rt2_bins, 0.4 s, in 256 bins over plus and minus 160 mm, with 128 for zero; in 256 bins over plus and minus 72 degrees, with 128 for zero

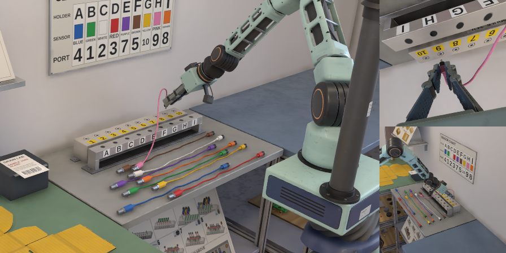R 692 -140 114, 71 1 -70, 0 100 1, 13. Base. Camera -614 1305 855, 59 -70 -39, -74 -67 9

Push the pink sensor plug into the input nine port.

0 128 128 128 128 128 128 254 128 128 128
